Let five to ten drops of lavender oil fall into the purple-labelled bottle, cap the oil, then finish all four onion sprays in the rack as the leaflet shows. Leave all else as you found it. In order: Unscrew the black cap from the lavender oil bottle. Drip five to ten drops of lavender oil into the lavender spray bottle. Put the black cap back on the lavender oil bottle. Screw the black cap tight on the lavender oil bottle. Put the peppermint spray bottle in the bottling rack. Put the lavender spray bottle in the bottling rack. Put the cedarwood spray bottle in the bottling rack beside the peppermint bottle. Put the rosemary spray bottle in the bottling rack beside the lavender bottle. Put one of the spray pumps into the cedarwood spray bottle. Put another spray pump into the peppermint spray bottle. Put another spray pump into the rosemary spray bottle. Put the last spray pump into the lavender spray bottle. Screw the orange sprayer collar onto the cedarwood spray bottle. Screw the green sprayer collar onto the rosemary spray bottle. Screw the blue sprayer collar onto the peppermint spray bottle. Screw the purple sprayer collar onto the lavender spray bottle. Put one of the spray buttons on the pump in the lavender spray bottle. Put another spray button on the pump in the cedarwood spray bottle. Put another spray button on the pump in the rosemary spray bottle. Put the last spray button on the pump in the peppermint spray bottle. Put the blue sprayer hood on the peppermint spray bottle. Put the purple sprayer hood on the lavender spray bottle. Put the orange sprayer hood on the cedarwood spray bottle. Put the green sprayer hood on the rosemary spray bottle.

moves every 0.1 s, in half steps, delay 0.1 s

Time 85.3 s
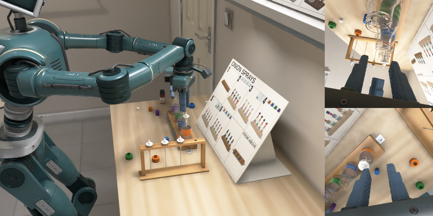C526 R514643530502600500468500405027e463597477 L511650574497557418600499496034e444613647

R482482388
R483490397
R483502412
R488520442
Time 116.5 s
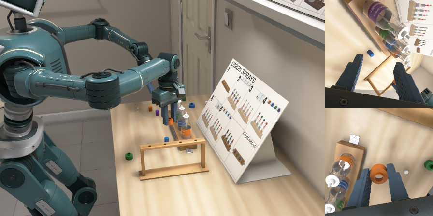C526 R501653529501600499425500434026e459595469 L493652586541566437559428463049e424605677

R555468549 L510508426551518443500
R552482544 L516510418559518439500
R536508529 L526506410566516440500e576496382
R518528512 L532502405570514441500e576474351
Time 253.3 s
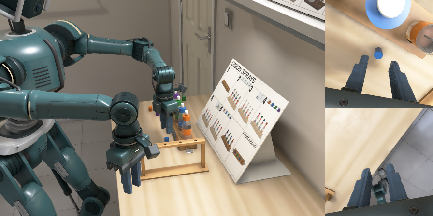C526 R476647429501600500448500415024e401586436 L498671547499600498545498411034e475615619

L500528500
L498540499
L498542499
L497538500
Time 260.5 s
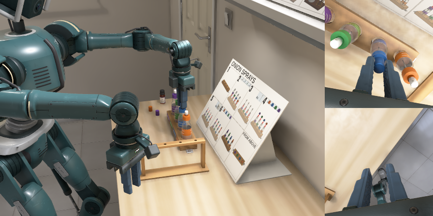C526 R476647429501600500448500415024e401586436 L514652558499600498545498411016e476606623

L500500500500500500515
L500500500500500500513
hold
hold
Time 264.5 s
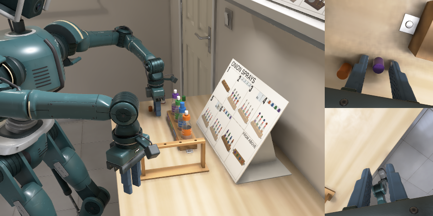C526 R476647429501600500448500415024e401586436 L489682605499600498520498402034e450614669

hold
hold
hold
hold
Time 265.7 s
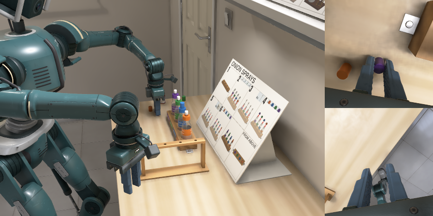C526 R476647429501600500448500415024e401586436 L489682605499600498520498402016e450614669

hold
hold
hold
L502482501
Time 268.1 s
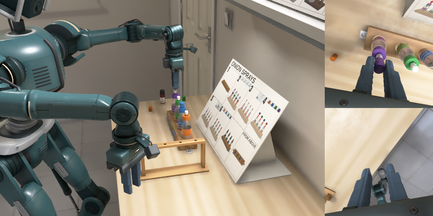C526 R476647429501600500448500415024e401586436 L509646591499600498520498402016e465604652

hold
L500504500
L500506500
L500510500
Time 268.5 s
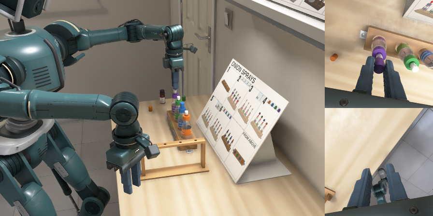C526 R476647429501600500448500415024e401586436 L509646591499600498520498402016e465604652

L500510500
L500510500
L500510497
L500510497
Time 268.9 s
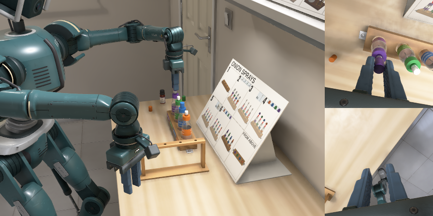C526 R476647429501600500448500415024e401586436 L509648591499600498520498402016e465605652

L498510499
L500510500
L500512500
L500510500
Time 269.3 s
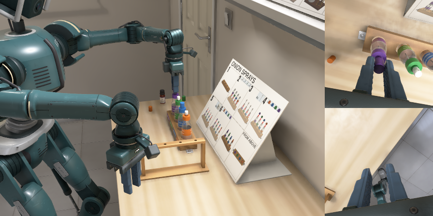C526 R476647429501600500448500415024e401586436 L508650590499600498520498402016e465606652

L500510500
L502510501
L500512500
L500514500
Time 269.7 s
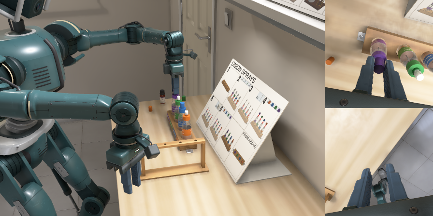C526 R476647429502600500448500415024e401586436 L509652590499600498520498402016e465607652

L500500500
hold
hold
hold
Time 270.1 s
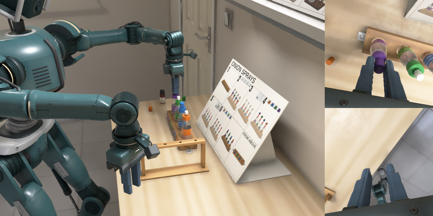C526 R476647429501600500448500415024e401586436 L509652590499600498520498402016e465607652

hold
hold
hold
hold
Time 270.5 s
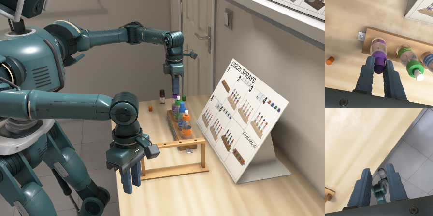C526 R476647429501600500448500415024e401586436 L509652590499600498520498402016e465607652

L500502500500500500515
L500502500500500500513
hold
hold
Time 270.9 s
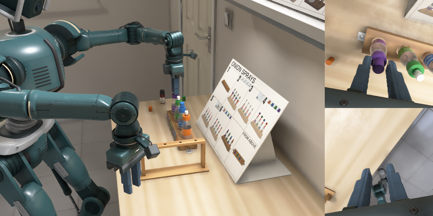C526 R476647429501600500448500415024e401586436 L509652590499600498520498402029e465607652

L500490500
L500474500
L495462506500500500505
L481460518
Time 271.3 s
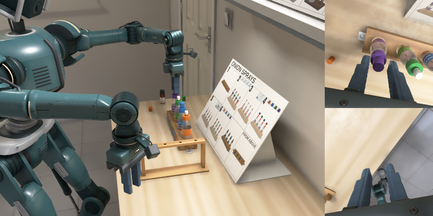C526 R476647429501600500448500415024e401586436 L508650590499600498520498402029e465606652

L463472534
L443496552
L432516566
L429528569
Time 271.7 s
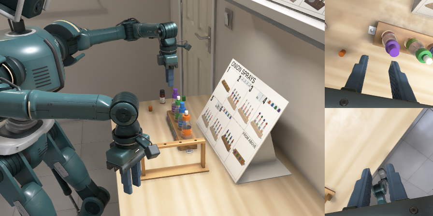C526 R476647429501600500448500415024e401586436 L501644597499600498520498402034e460604660

L432538566
L436554561
L446568552
L461582536
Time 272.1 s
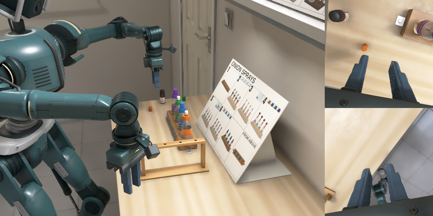C526 R476647429501600500448500415024e401586436 L487652610499600498520498402034e445605674

L478578521
L490564510
L498540503
L500518500
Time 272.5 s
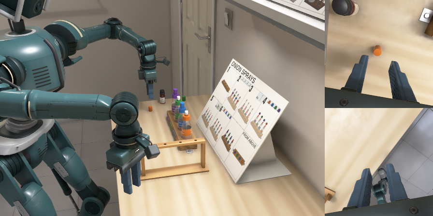C526 R476647429501600500448500415024e401586436 L481668616499600498520498402034e438606678

hold
hold
hold
hold
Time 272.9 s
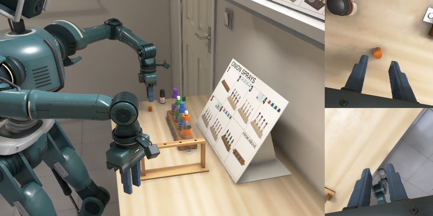C526 R476647429501600500448500415024e401586436 L481670616499600498520498402034e439607678

hold
hold
L500514500
L499530502
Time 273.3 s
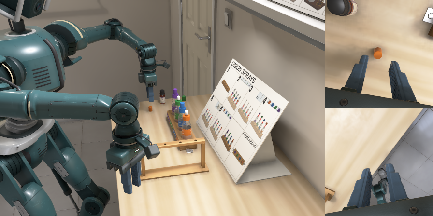C526 R476647429501600500448500415024e401586436 L481670616499600498520498402034e439607678

L498542503
L499546502
L497542500
L497534500
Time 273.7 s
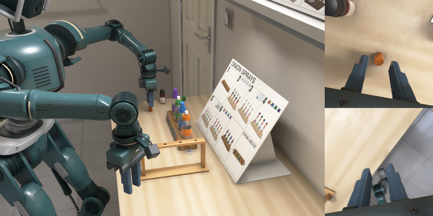C526 R476647429501600500448500415024e401586436 L481677616499600498520498402034e439608678

L498520499
L500510500
hold
hold
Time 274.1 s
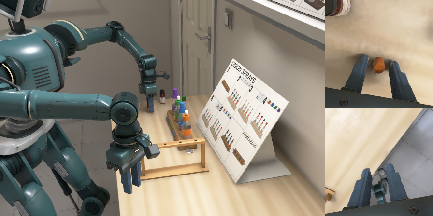C526 R476647429501600500448500415024e401586436 L481682616499600498520498402034e440610677

L500500500500500500466
hold
hold
hold
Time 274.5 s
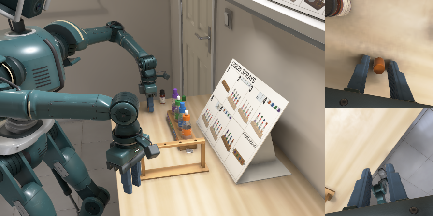C526 R476647429501600500448500415024e401586436 L481683616499600498520498402025e440610677

hold
hold
hold
hold
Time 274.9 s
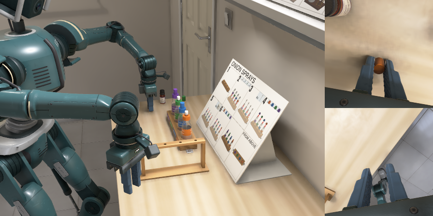C526 R476647429501600500448500415024e401586436 L481683616499600498520498402016e440610677

hold
hold
hold
hold
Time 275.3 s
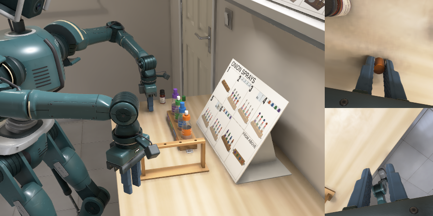C526 R476647429501600500448500415024e401586436 L481683616499600498520498402016e440610677

hold
L500484500
L501462496
L509438482
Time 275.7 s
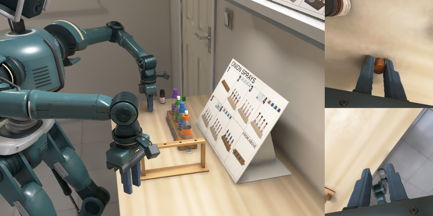C526 R476647429501600500448500415024e401586436 L481682616499600498520498402016e439609677

L516424467e527490483
L528426446e548492469
L535434428
L539446416
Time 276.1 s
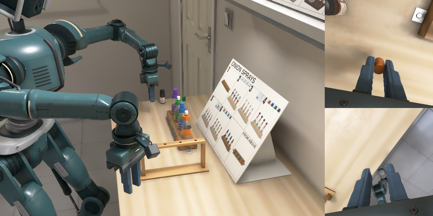C526 R476647429502600499448500415024e401586436 L484667610499600498520498402016e444607674

L540452412
L541458413
L543458411
L541458410
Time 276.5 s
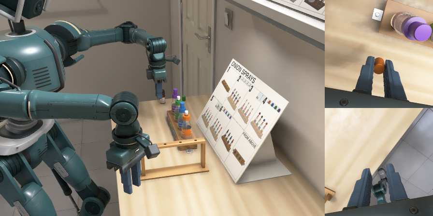C526 R476647429502600499448500415024e401587436 L493657592498600498520498402016e459608660

L541460410
L540460409
L540460409
L541460413
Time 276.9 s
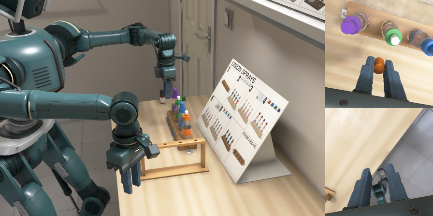C526 R476647429501600499448500415024e401587436 L501648573498600498520498402016e471606642

L543462417
L545464415
L542472416
L536496423
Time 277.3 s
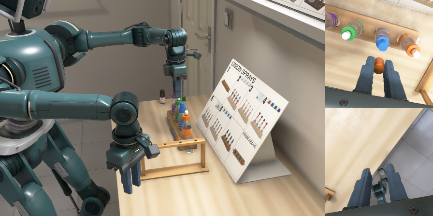C526 R476647429501600499448500415024e401587436 L510640555498600498520499402016e476601621

L527524440
L517538465
L508538486
L504526498
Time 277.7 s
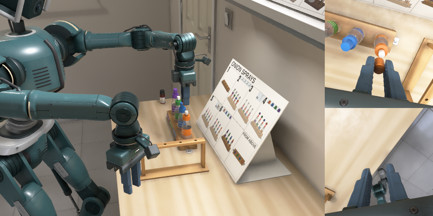C526 R476647429501600499448500415024e401587436 L516642542498600498520499402016e477601606

hold
hold
hold
hold
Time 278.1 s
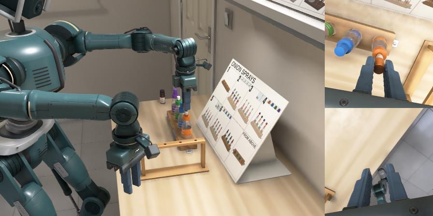C526 R476647429501600500448500415024e401587436 L517646542499600498520498402016e477602606

hold
hold
hold
hold
